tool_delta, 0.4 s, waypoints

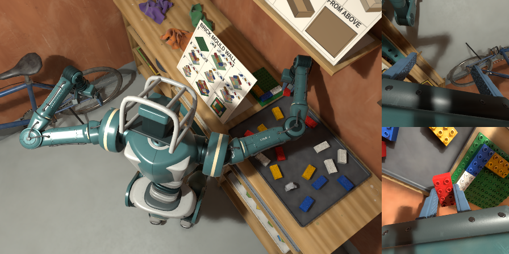R 475 1233 784, -1 100 1, -97 -1 26, 31. L -481 1202 700, 0 100 0, -97 0 25, 110. Base. Camera 1320, 0 91 42, 100 0 0

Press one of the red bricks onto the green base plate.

R500500500501500499492 L501500500500500500500 B542538473
